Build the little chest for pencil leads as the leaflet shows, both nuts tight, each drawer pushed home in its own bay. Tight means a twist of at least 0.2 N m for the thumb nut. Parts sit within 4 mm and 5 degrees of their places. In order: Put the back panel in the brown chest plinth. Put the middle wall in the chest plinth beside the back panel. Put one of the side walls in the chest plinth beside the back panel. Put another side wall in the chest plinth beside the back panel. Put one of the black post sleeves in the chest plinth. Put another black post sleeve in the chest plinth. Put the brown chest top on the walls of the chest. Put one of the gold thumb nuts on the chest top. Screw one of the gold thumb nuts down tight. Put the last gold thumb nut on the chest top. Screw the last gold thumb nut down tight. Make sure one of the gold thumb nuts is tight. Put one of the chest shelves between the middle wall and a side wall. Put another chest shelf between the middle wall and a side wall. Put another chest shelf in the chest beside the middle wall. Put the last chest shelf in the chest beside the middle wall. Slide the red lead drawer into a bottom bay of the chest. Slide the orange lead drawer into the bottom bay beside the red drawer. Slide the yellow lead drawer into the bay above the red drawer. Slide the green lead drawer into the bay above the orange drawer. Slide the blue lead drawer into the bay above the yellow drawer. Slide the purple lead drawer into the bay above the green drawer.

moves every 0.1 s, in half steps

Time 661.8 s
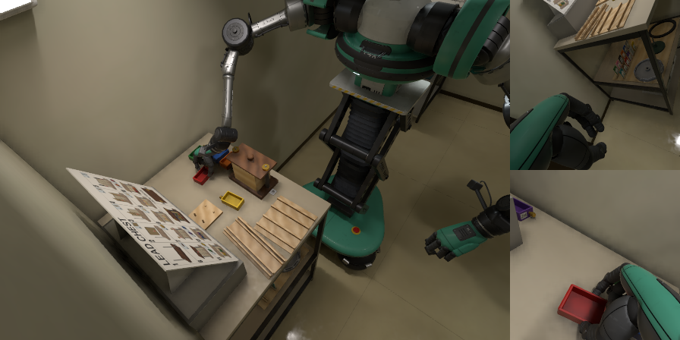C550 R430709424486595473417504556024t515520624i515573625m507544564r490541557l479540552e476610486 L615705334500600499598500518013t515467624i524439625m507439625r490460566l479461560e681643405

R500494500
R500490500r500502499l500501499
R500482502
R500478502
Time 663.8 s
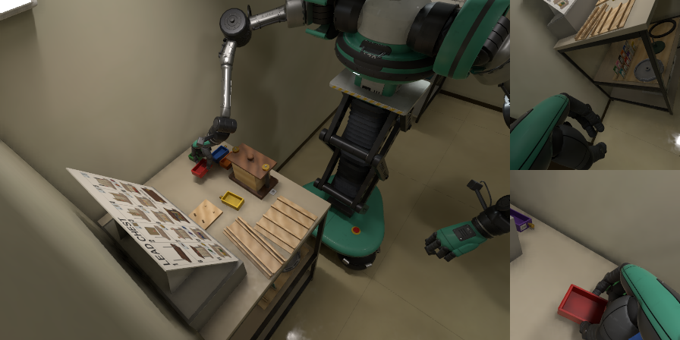C550 R431699426487595473417504556024t515520624i515573626m507545563r490543556l478542551e475605491 L615705334500600499598500518013t515467624i524439625m507439625r490460566l479461560e681643405

R525498525
R530498531
R535500536
R535500538
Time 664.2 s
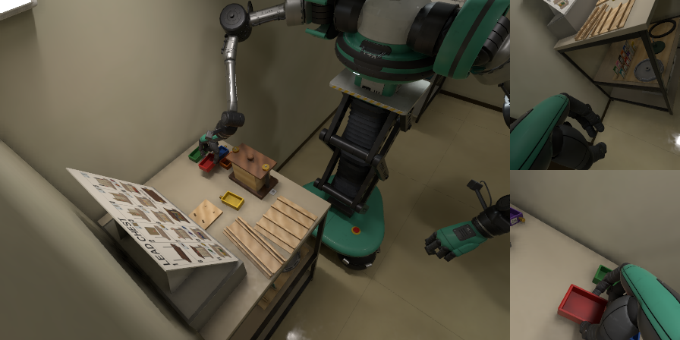C550 R438699433486595473417504556024t515520624i515573626m507545563r490543556l478542551e475604498 L615705334500600499598500518013t515467624i524439625m507439625r490460566l479461560e681643405

R535500538
R536500536
R539502538
R537502540502502500500
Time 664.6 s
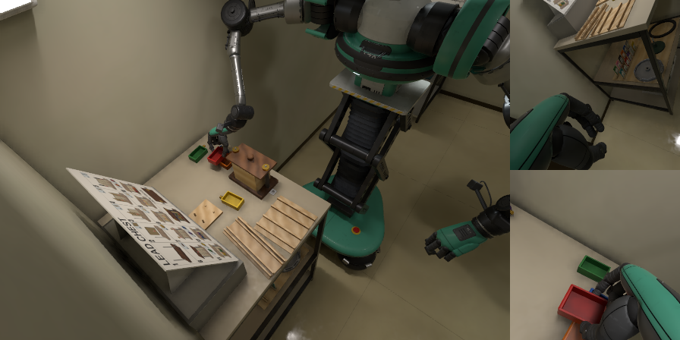C550 R446700441486595473417504556024t515520624i515573626m507545563r490543556l478542551e476603506 L615705334500600499598500518013t515467624i524439625m507439625r490460566l479461560e681643405

R537500538
R538498536500500498500e506492530
R539500538
R536500536
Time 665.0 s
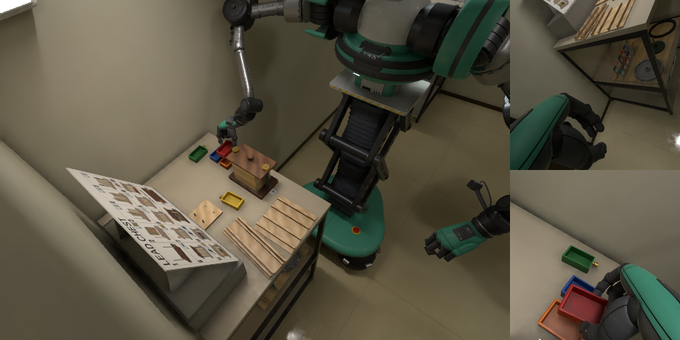C550 R454699449487596474418504557024t515520624i515573626m507545563r490543556l478542551e477602513 L615705334500600499598500518013t515467624i524439625m507439625r490460566l479461560e681643405

R538500532
R542502527
R545506521
R548506514
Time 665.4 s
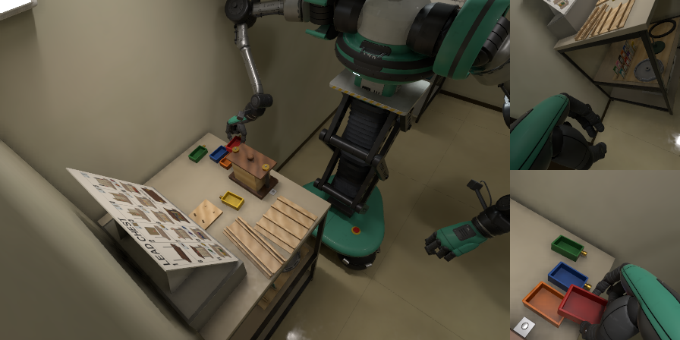C550 R464700455487596474418504557024t515520624i515573626m507545563r490543556l478542551e479602518 L615705334500600499598500518013t515467624i524439625m507439625r490460566l479461560e681643405

R549506504
R548506494
R547506486
R544502479
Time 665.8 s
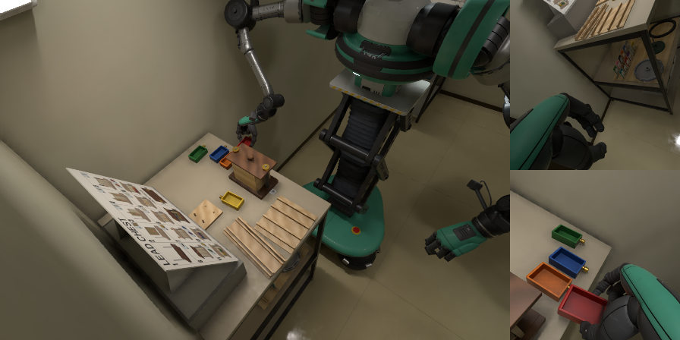C550 R474701453487596474418504557024t515520624i515573626m507545563r490543556l478542551e478605515 L615705334500600499598500518013t515467624i524439625m507439625r490460566l479461560e681643405

R543504473
R541504469e490512447
R540504465
R538504463
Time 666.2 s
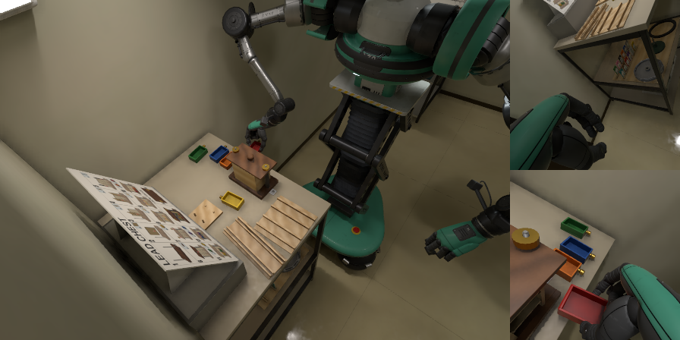C550 R483702446487596474418504557024t515520624i515573626m507545563r490543556l478542551e476608504 L615705334500600499598500518013t515467624i524439625m507439625r490460566l479461560e681643405

R538504463
R540504465
R540502465
R538502465
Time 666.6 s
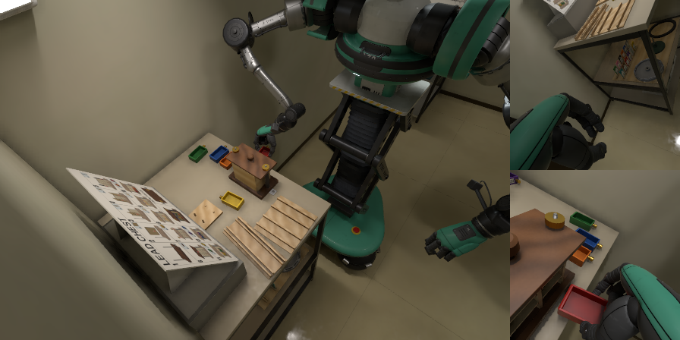C550 R492703438487596474418504557024t515520624i515573626m507545563r490543556l478542551e476612493 L615705334500600499598500518013t515467624i524439625m507439625r490460566l479461560e681643405

R534502464
R532504464
R522504465
R513504470
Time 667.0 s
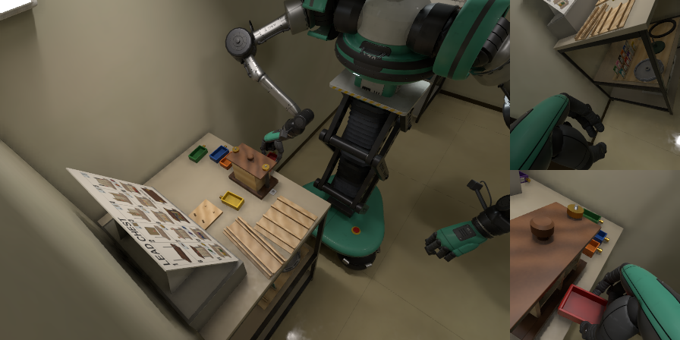C550 R497704431487596474418504557024t515520624i515573626m507545563r490543556l478542551e478616484 L615705334500600499598500518013t515467624i524439625m507439625r490460566l479461560e681643405

R505502477
R500500482
hold
hold
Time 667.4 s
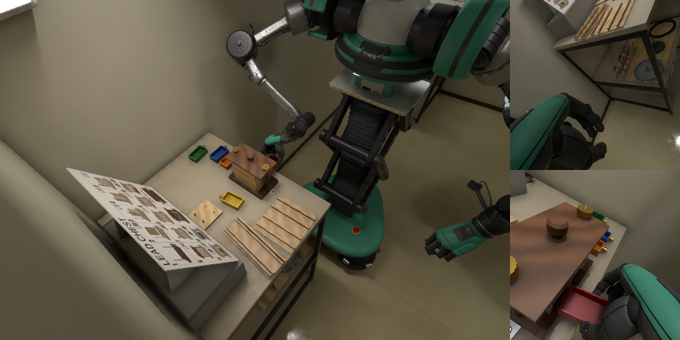C550 R498704427487596474418504557024t515520624i515573626m507545563r490543556l478542551e479617481 L615705334500600499598500518013t515467624i524439625m507439625r490460566l479461560e681643405

R500498500
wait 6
Rt503521495
hold
hold
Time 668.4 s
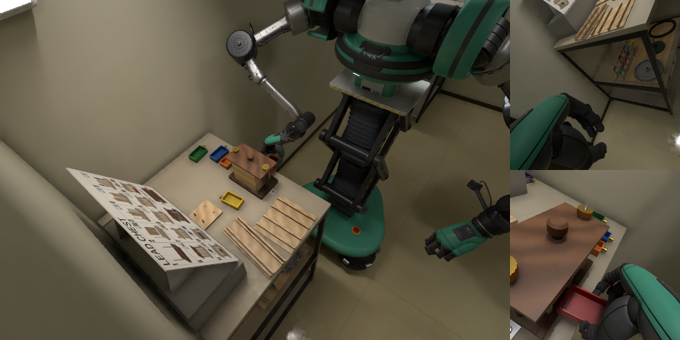C550 R498704427487596474418504557024t516520624i515573626m507545563r490543556l478542551e479617481 L615705334500600499598500518013t515467624i524439625m507439625r490460566l479461560e681643405

hold
hold
R500502498
R498502496502500500500
R497502494
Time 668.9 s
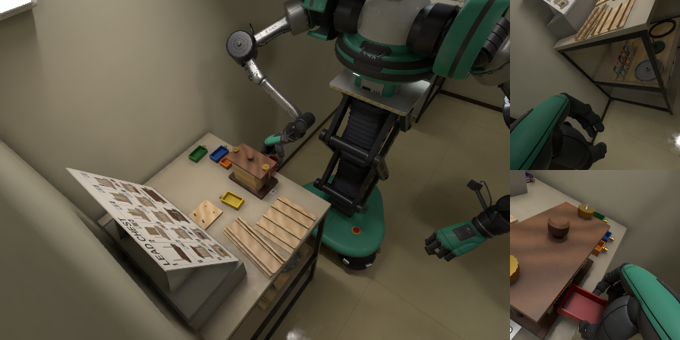C550 R497704427487596474418504557024t516520624i515573625m507545563r490543556l478542551e479617480 L615705334500600499598500518013t515467624i524439625m507439625r490460566l479461560e681643405

R497500494
R498500496
R496498497
R496498498
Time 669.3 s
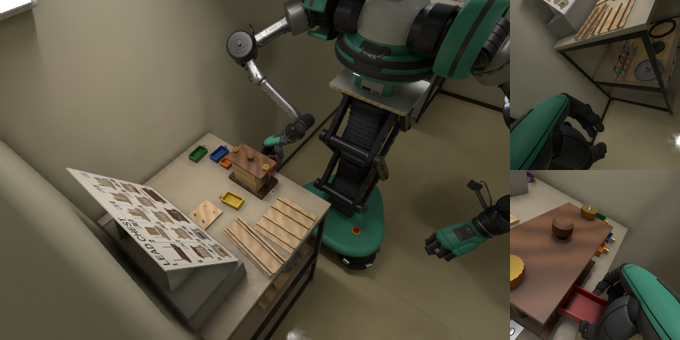C550 R497705426487596475418504557024t516520624i515573625m507545563r490543556l478542551e479617480 L615705334500600499598500518013t515467624i524439625m507439625r490460566l479461560e681643405

R496500500
hold
R498500500
R498500498
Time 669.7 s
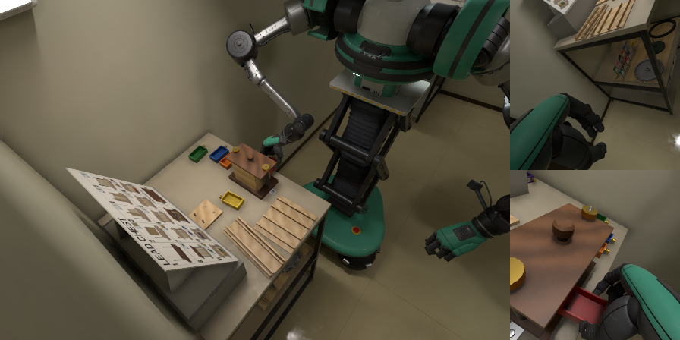C550 R496705426487596475418504557024t516520624i516573625m507545563r490543556l478542551e479617480 L615705334500600499598500518013t515467624i524439625m507439625r490460566l479461560e681643405

R496500497500502500500
R495500495
R497500494500504500500
R497500492500506500500
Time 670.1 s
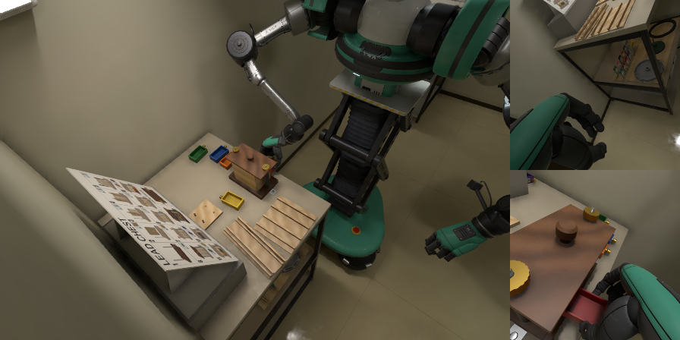C550 R496705425487596475419504558024t516520624i516573626m507545563r490543556l478542551e479617479 L615705334500600499598500518013t515467624i524439625m507439625r490460566l479461560e681643405

R497500492500508500500
R497500492500510500500
R499500492500510500500
R499500494
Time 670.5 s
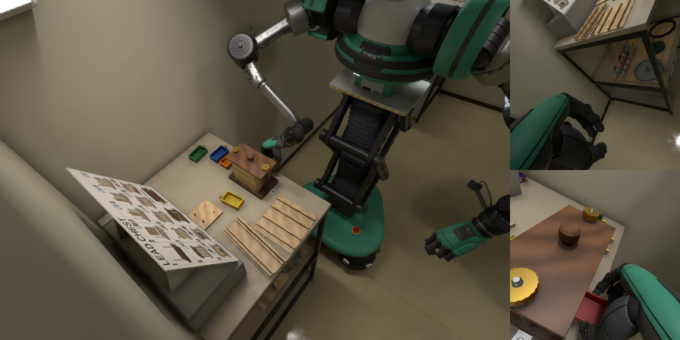C550 R495705423485596476423504563024t516520624i516573626m507545563r490543556l478542551e480618477 L615705334500600499598500518013t515467624i524439625m507439625r490460566l479461560e681643405

R498498496500502500500
hold
R500500498t501521495i502479494
hold
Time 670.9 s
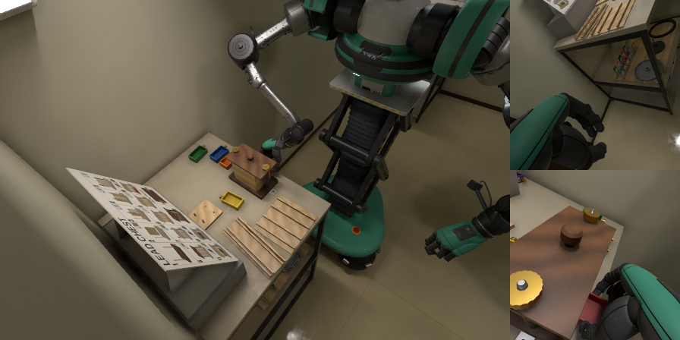C550 R495705423484596476423504564024t516520624i515573625m507545563r490543556l478542551e480618477 L615705334500600499598500518013t515467624i524439625m507439625r490460566l479461560e681643405

hold
hold
hold
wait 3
R498500498500502498500
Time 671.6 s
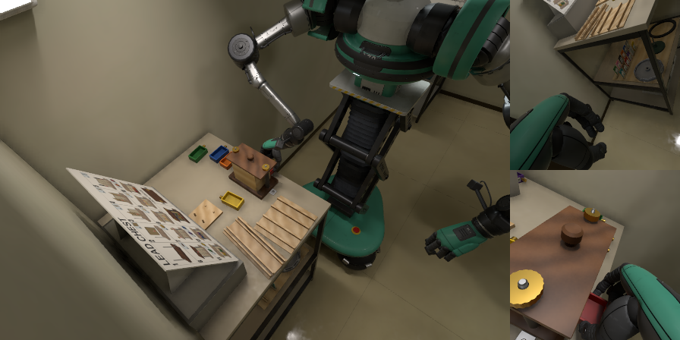C550 R495705423485596476423504564024t516520624i515573625m507545563r490543556l478542551e480618477 L615705334500600499598500518013t515467624i524439625m507439625r490460566l479461560e681643405

R498500496t500521496
R495500495500502500500
R495498493500502500500
R495500493
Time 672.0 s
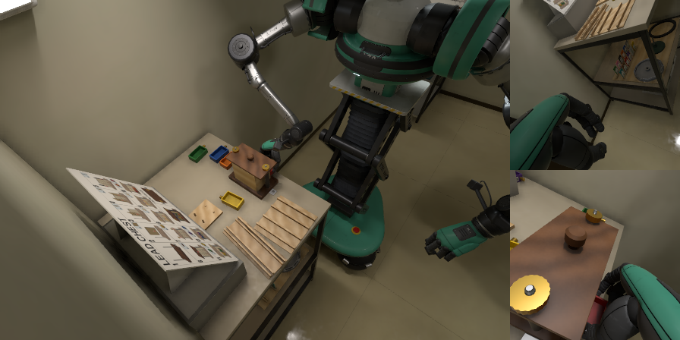C550 R494704421485596476424504565024t515519625i515573625m507545563r490543556l478542551e480618476 L615705334500600499598500518013t515467624i524439625m507439625r490460566l479461560e681643405

R495500491498502500500
R495500493
R495502495500502500500
R496502497
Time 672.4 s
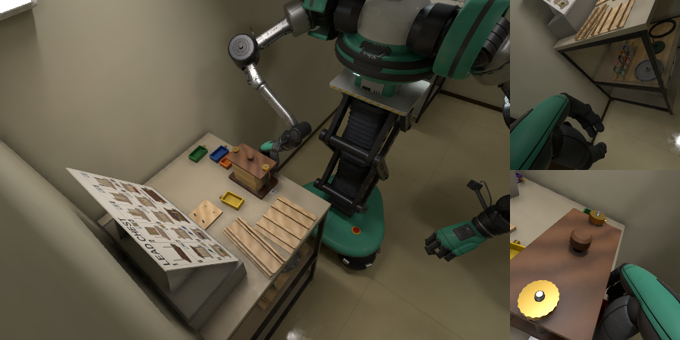C550 R493705420484596476425505566024t515519625i515573625m507545563r490543556l478542551e480618475 L615705334500600499598500518013t515467624i524439625m507439625r490460566l479461560e681643405

R498502496
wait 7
Rt501517496i502483496
Rt500507499i501494499
Rt500499500i500501500
Rt500499500i500501500
Rt500498500i500501500
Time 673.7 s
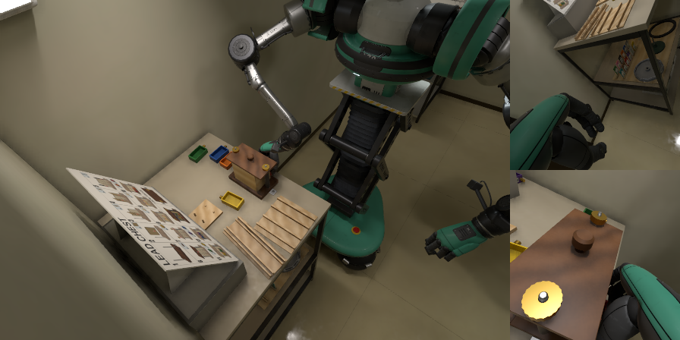C550 R493705419484596476425505566027t514518625i515575625m507545563r490543556l478542551e480618475 L615705334500600499598500518013t515467624i524439625m507439625r490460566l479461560e681643405

Rt500498500i500502500
Rt500494500i500505500m500500501r500499501l500500501
Rt500495500i500506500m500499505r500498504l500498504
Rt500497500i500503500m500498507r500499503l501497504
Rm500499507r500499506l500499504
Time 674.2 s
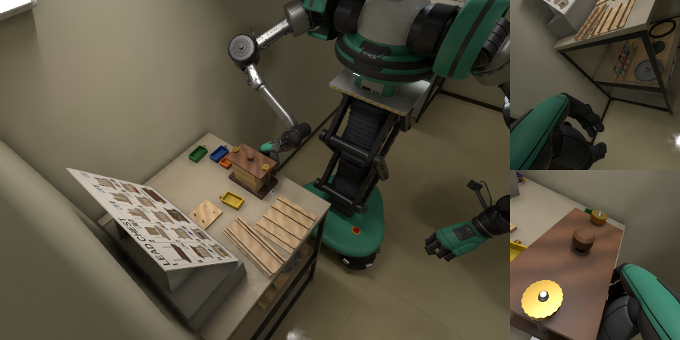C550 R493705419484596476425504566034t514513625i515580625m507544566r490542558l478540553e480618475 L615705334500600499598500518013t515467624i524439625m507439625r490460566l479461560e681643405

Rt501501500m499500506l500500502
Rl500500502
Rm500500503r500500502
Rr500500502l501500502
Rr500500502
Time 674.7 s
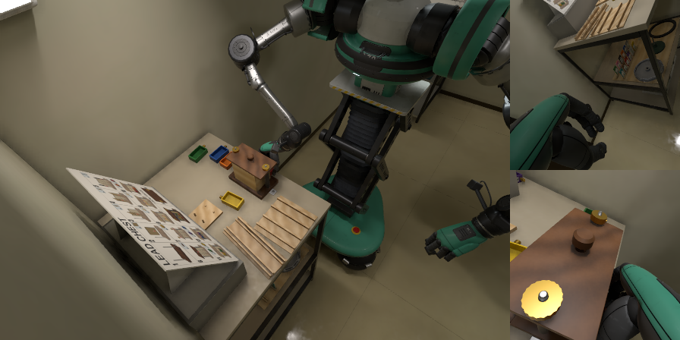C550 R493705419484596476425505566033t515513625i515580625m506543574r490541564l478539557e480618475 L615705334500600499598500518013t515467624i524439625m507439625r490460566l479461560e681643405

Rl500500502
R503500506498500502500r500499501l500500502
R507500511497500504500r500499501
R514500516495500507500
